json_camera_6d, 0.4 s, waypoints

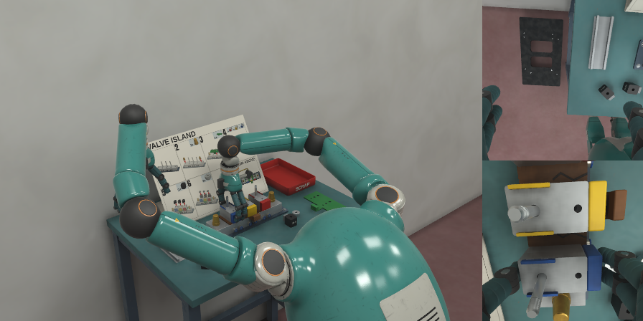R -32 168 1804, 2 90 43, 61 33 -72, 73, tips 0 -46 146, 12 44 147, -12 44 147. L -271 101 1514, 3 90 44, 79 -29 54, 126, tips 0 75 145, 12 -74 147, -12 -74 147. Base. Camera 1007, -3 -90 -44
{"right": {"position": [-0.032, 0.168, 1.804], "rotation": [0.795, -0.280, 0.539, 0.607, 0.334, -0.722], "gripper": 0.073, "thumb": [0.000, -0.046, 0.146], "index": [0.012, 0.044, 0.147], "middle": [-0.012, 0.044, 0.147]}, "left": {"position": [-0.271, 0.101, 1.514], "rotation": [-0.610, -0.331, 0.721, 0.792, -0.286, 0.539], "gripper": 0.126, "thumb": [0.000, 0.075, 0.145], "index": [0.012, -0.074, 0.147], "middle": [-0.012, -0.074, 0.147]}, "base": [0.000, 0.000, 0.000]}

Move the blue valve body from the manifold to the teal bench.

{"right": {"position": [-0.031, 0.165, 1.800], "rotation": [0.791, -0.282, 0.544, 0.612, 0.331, -0.718], "gripper": 0.055, "thumb": [0.000, -0.016, 0.140], "index": [0.012, 0.018, 0.143], "middle": [-0.012, 0.018, 0.143]}, "left": {"position": [-0.270, 0.101, 1.514], "rotation": [-0.610, -0.332, 0.719, 0.792, -0.286, 0.540], "gripper": 0.126, "thumb": [0.000, 0.075, 0.145], "index": [0.012, -0.074, 0.147], "middle": [-0.012, -0.074, 0.147]}, "base": [-0.001, 0.000, 0.000]}
